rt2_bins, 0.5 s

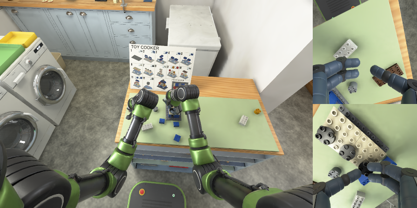R 552 -42 83, 1 0 -100, -65 -76 0, 10, tips 0 -15 130, 12 13 131, -12 13 131. L 485 141 86, 0 0 -100, 45 89 0, 18, tips 0 18 129, 12 -17 130, -12 -17 130. Base. Camera 105 7 793, 56 5 -83, 9 -100 0

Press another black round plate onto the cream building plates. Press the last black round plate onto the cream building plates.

0 127 128 125 130 123 126 255 128 128 127 128 129 129 128 129 129 128 128 128 128 128 128 219 128 128 128 128 128 128 128 128 128 128 128 128
